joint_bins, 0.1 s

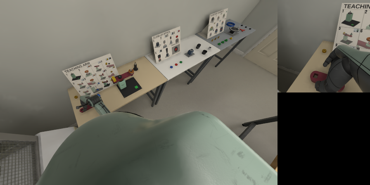R joints -9 5 102 21 -63 19, 610 203 56, 1 54 -84, 100 -2 0, 35, tips 20 19 149, 19 93 150, 8 53 89, -13 49 80. Torso joints 726. Base. Head -34 60. Camera 85 -38 830, 41 -28 -87, -56 -83 0

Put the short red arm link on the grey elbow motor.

127 128 125 128 131 128 77 128 128 128 128 128 128 128 128 128 128 128 128 128 128 128 128 128 128
